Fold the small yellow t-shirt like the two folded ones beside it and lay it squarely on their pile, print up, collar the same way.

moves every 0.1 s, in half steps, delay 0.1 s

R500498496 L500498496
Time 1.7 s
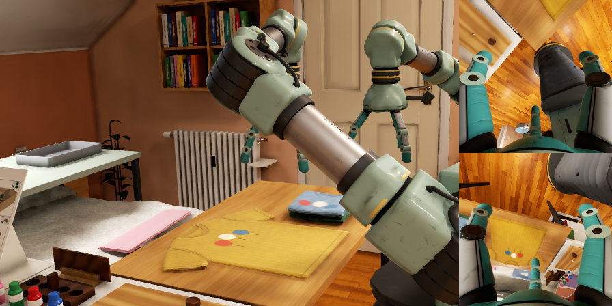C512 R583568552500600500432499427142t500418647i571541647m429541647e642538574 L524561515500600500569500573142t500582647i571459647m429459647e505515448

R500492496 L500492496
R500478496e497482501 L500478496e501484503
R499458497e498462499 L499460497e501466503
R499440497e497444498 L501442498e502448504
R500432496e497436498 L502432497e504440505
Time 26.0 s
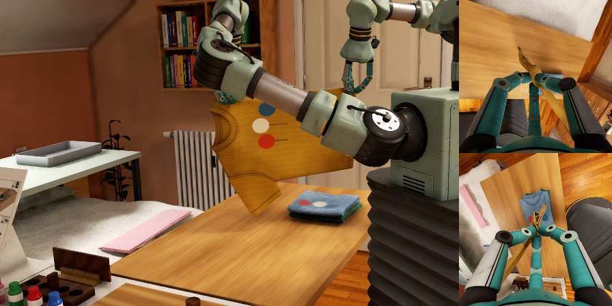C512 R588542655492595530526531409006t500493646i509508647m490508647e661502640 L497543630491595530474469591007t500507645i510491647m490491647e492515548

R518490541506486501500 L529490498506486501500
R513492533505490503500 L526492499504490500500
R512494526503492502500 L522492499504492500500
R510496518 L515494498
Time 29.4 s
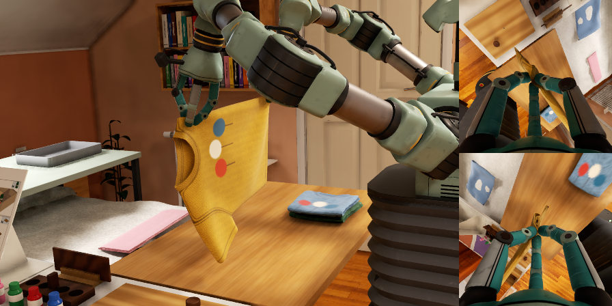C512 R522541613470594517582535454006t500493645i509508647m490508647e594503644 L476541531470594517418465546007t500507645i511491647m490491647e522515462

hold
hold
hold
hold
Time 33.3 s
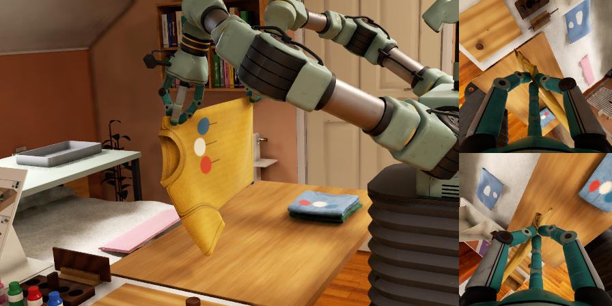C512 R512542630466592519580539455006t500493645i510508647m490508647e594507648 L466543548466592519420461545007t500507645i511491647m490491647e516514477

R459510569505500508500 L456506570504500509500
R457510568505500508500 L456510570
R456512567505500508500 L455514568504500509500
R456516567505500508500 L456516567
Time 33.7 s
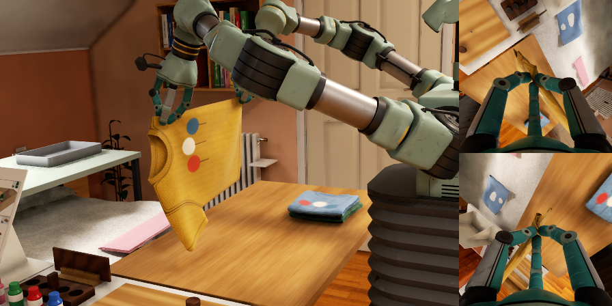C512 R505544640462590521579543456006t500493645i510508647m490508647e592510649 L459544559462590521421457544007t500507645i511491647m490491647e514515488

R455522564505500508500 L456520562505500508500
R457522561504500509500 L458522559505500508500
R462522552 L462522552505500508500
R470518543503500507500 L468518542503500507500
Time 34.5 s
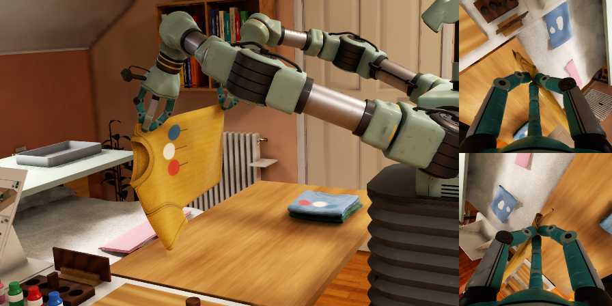C512 R493550657457587524576549458006t500493645i510508647m490508647e586518649 L446550575457587524424451543007t500507645i511491647m490491647e511520506

R507514497 L508512498
R512522495 L512522495
R516532493498500499500 L514532492
R518542492 L518542490499500497500
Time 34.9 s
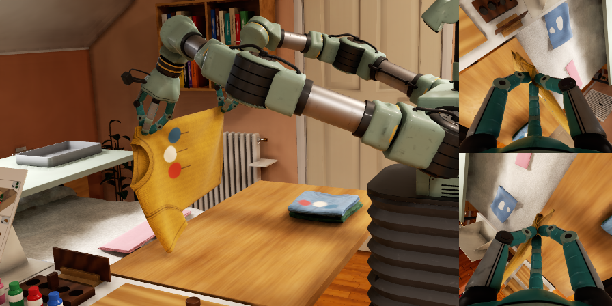C512 R493553657457587524576550458006t500493645i510508647m490508647e587520651 L447553575456587524424450543007t500507645i511491647m490491647e510522504

R523550488498500496500 L522548487
R526554488498500496500 L526554488499500495500
R530556485498500496500 L530554485
R531554483498500496500 L531554483498500496500
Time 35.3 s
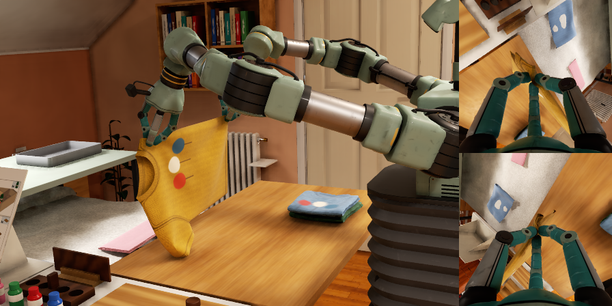C512 R496561655458588524576548457006t500493645i510508647m490508647e589523655 L450561573458588523424452543007t500507645i511491647m490491647e509526499

R534554483498500496500 L534552483498502496500
R535552481497500493500 L535550481498502496500
R536550482 L537550480497500493500
R540550480497500493500 L537550480
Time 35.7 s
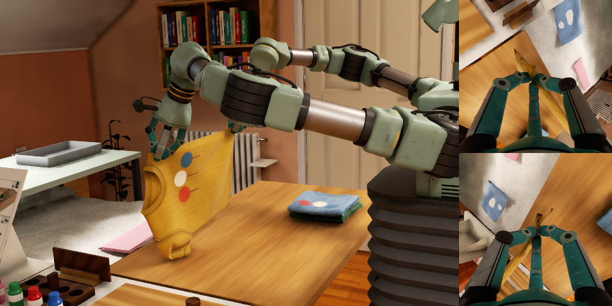C512 R500568653459589523577546457006t500493645i510508647m490508647e591526658 L454568571459589523423453544007t500507645i511491647m490491647e508529495

R540550480 L538548479497500493500
R543548479496500495500 L541548478
R544546477496500495500 L544546477497500493500
R547544476496500495500 L547546476
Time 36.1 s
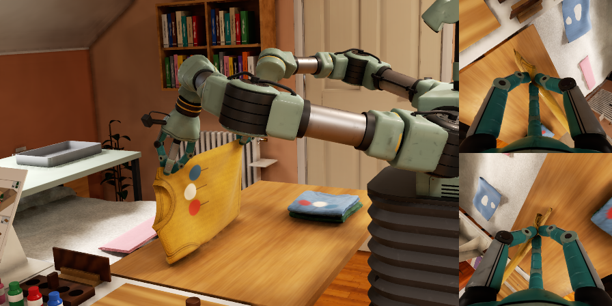C512 R505577650462590522578544456006t500493645i510508647m490508647e594529662 L459576568462590521422456544007t500507645i511491647m490491647e507532490

R545540475497500493500 L545540475496500495500
R544536477 L544538477498500496500
R538530479 L538530479498500496500
R534524483498500496500 L534524483
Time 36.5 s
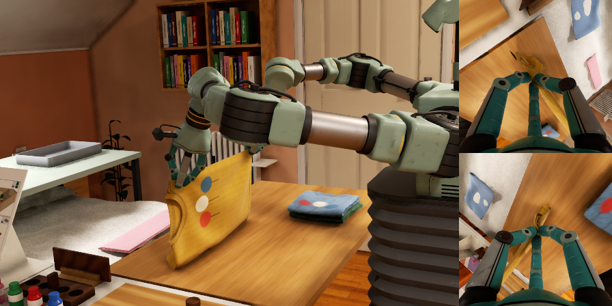C512 R512583646465591520580541455006t500493645i510508647m490508647e597532665 L466584564464591520421459545007t500507645i511491647m490491647e507535485

R526518488 L526516488499500497500
R518510492 L520510491
hold
R507500497
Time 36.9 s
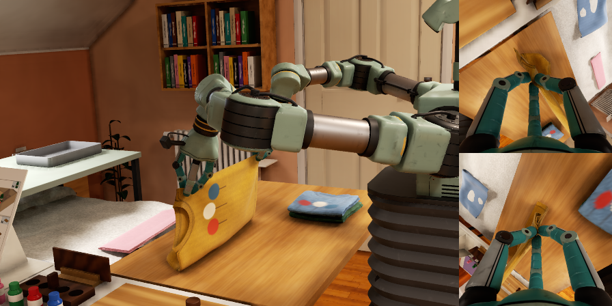C512 R516587644466592519580539455006t500493645i510508647m490508647e598534666 L470587562465592519420460545007t500507645i511491647m490491647e507537482

hold
hold
hold
hold
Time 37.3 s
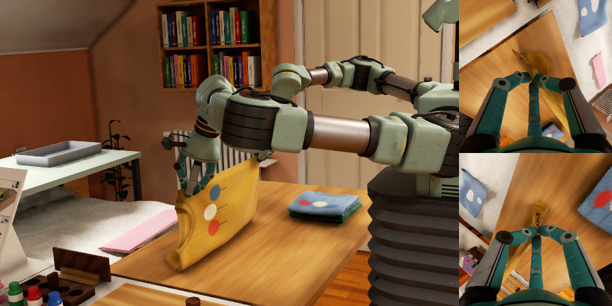C512 R517588643466592519580539455006t500493645i510508647m490508647e598534666 L471588562466592519420461545007t500507645i511491647m490491647e507537481

hold
L501496498
hold
R502496497
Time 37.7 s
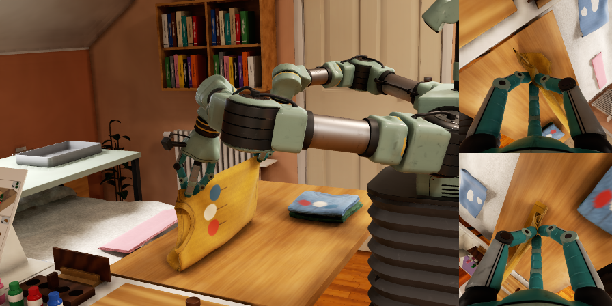C512 R517588643466592519580539455006t500493645i510508647m490508647e598534666 L471588562466592519420461545007t500507645i511491647m490491647e507537481

hold
hold
R503498499
hold
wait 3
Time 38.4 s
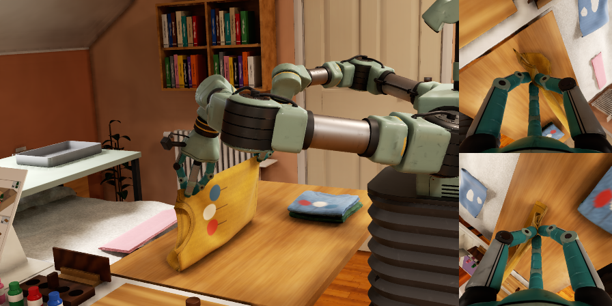C512 R517588643466592519580539455006t500493645i510508647m490508647e598534666 L470588561466592519420461545007t500507645i511491647m490491647e507537481

R505498499 L504500498
R507502497 L507502497
R512506495 L511506493498500499500
R516512493 L517510491
R522518490499500497500 L523518488499500497500
R527524486 L527524486499500497500
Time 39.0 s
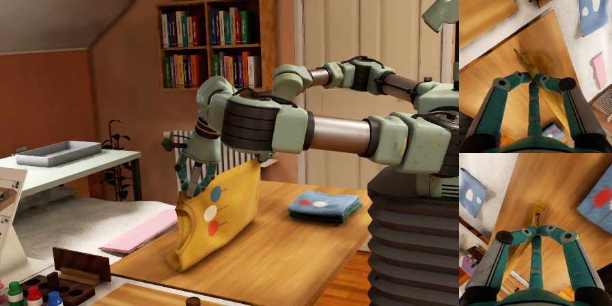C512 R518589643466592519580539455006t500493645i510508647m490508647e599534667 L471589561466592519420461545007t500507645i511491647m490491647e507538481

R535530481498500496500 L534530483498500496500
R540534480498500496500 L538534479498500496500
R544540477496500495500 L544538477496500495500
R547542476497500493500 L545542475
